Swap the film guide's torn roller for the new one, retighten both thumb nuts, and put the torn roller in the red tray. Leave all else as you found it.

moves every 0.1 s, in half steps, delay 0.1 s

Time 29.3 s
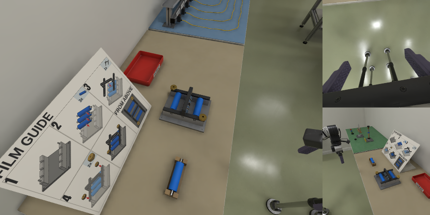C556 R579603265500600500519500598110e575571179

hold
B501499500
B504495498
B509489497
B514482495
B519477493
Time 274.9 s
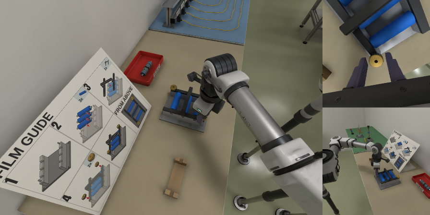C556 R531630321500600500559500581037e571577240

R500500500500394500500
R500500500500394500500
R500500500500394500500
R500500500500394500500
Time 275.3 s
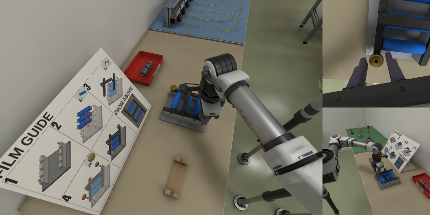C556 R531630321500600500490500599037e571574240

R500500500500394500500
R500500500500392500500
R500500500500392500500e501490502
R500500500500394500500
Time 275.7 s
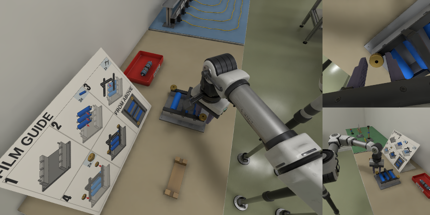C556 R531630321500600500425500566037e571571240

R500500500500394500500
R500500500500394500500
R500500500500394500500
R498500501500394500500e502490499
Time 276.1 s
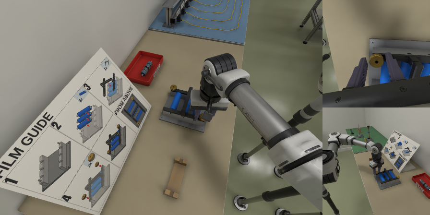C556 R531630321500600500400500497037e571568241

R498500501500394500500
R500500500500394500500
R500500500500394500500
R500500500500394500500
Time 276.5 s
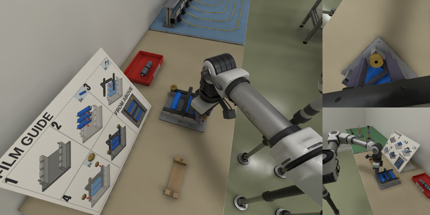C556 R531630322500600500429500430037e571565241

R500500500500394500500
R500500500498394501500
R500500500498394501500e501486502
R500500500500394500500
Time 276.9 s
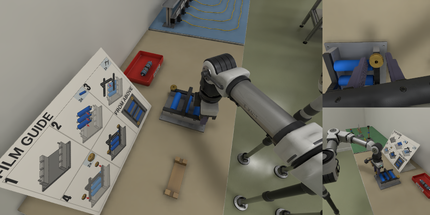C556 R531630321500600500496500400037e572560242

R500500500501394502500
R500500500500392500500
R500500500500394500500
R500500500500394500500
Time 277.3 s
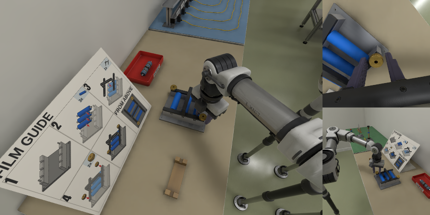C556 R531630321500600500565500424037e572557242

R500500500500398500500
R500500500500414500500
R500500500500436500500
R500500500500466500500
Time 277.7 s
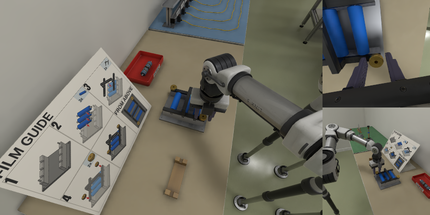C556 R531630321500600500599500484037e573552244

R500500500500488500500
hold
hold
R499500498500500500463
hold
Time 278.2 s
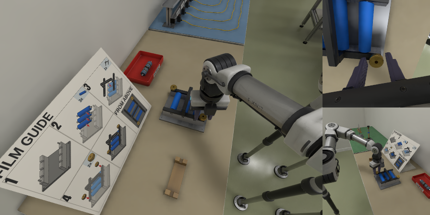C556 R531630321500600500600500499037e573550244

hold
hold
hold
R500500500
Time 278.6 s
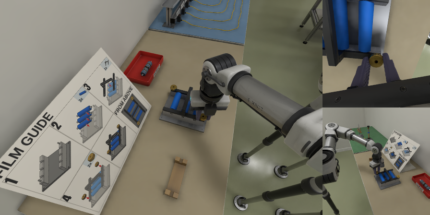C556 R531630321500600500600500499026e573550244

R500500500500504500500
R500500500500522500500
R500500500500544500500e498518494
R500500500500572500500
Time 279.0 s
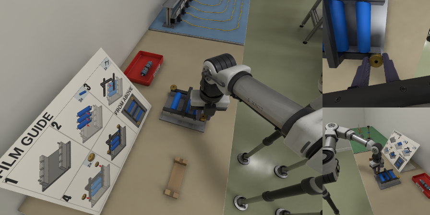C556 R531630321500600500599500489025e573551244

R500500500500592500500
R500500500500602500500
R500500500500606500500
R500500500500606500500
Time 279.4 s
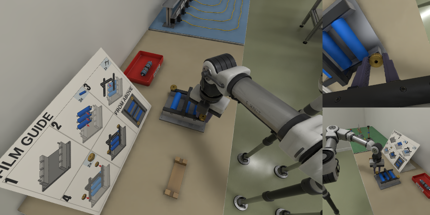C556 R531630321500600500573500432025e573555243

R500500500500606500500
R500500500500606500500e498528494
R500498500500608500500
R500498500500608500500
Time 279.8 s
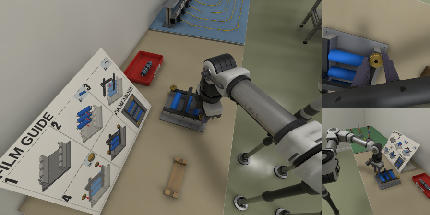C556 R531630322500600500507500400025e572560242

R500498500500606500500
R500498500500606500500
R502498499500606500500
R502500499500606500500
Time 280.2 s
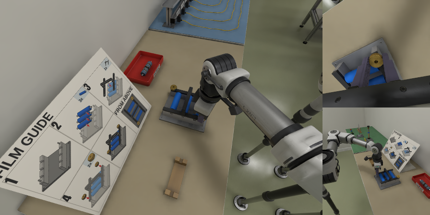C556 R531630322500600500437500422025e572564241

R500500500500606500500
R500500500500606500500e499522496
R502500499500606500500
R502500499500606500500
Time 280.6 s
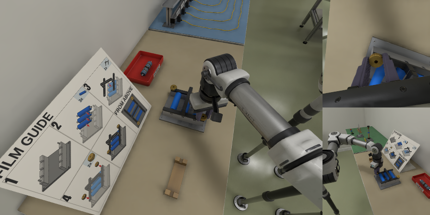C556 R531631322500600500401500486025e571568241

R502500499500606500500
R500500497500608500500
R500500497500608500500
R500500497500606500500
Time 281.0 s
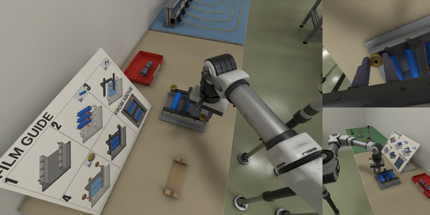C556 R531631322500600500418500557025e571571240

R499500498500606500500
R499500498500606500500
R499500498500606500500
R499500498500606500500e500518497
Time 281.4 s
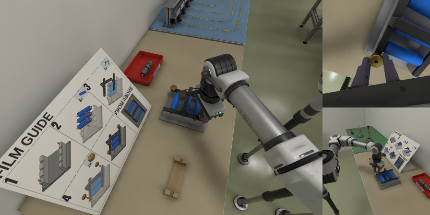C556 R531631322500600500479500598025e571573240

R499500498500606500500
R499500498500606500500
R499500498500604500500
R499500498500586500500
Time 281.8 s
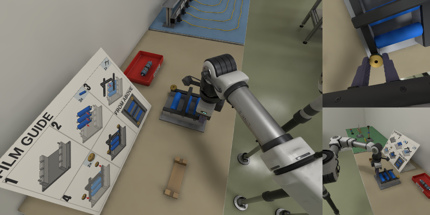C556 R531631321500600500543500590025e571576240

R500500500500562500500
R500500500500534500500
hold
hold
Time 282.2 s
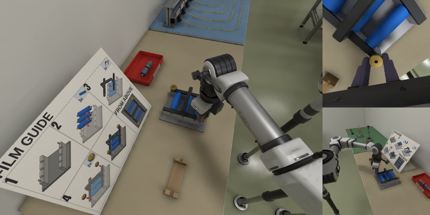C556 R531631321500600500579500562025e570577240

hold
R500500500500500500515
R500500500500500500511
hold
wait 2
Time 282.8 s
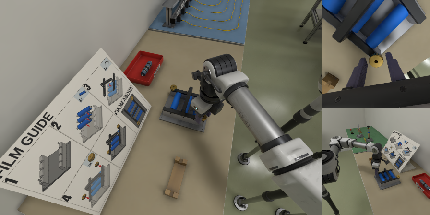C556 R531631321500600500579500561040e570577240

hold
R500500500500488500500
R500500500500470500500
R500500500500442500500
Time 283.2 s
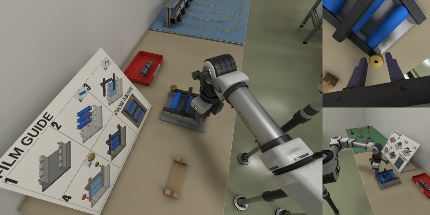C556 R531631321500600500578500563036e570577240

R500502500500416500500
R500502500500400500500e502494499
R500500500500396500500
R500500500500394500500
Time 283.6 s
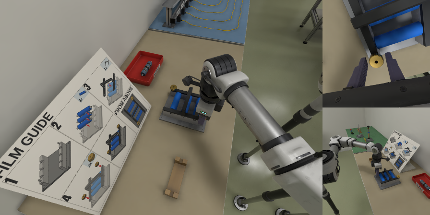C556 R531631321500600500535500594036e571576240

R500500500500394500500
R500500500500394500500
R498498501500394500500e500492500
R498498501500394500500
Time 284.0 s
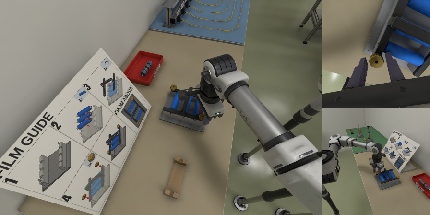C556 R531631321500600500463500593036e571573240

R500500500500394500500
R500500500500392500500
R500500500500392500500
R501500502500394500500
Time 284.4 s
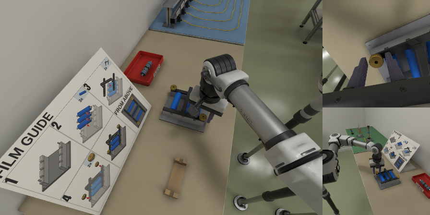C556 R531631322500600500409500542036e571571240

R503500500500394500500
R500500500500394500500e501488502
R499500498500394500500
R499500498500394500500
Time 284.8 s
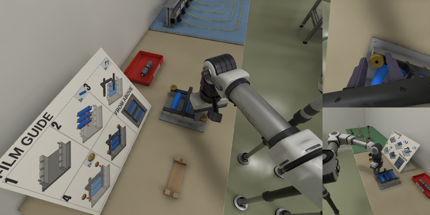C556 R531631322500600500405500469036e571567241

R499500498500394500500
R500500500500394500500e501490502
R500500500500394500500
R500500500500394500500
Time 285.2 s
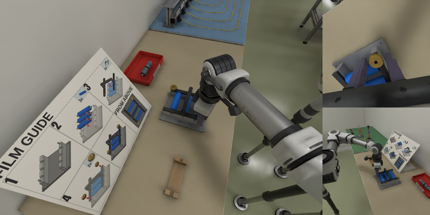C556 R531631321500600500451500413036e572564241

R500498500498394501500
R500498500500394500500
R500500500500394500500
R500502500500394500500
